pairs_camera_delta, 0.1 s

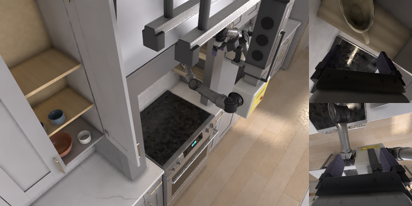R 502 -407 1907, 4 70 71, 66 -55 51, 94. L 317 -385 2422, 19 37 91, 93 22 -28, 94. Base. Camera 1892, -4 -70 -71

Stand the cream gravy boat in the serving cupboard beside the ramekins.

L: position x=+5 y=-2 z=+5 rotation rx=+2.3 ry=-0.2 rz=-1.0 grip=-40
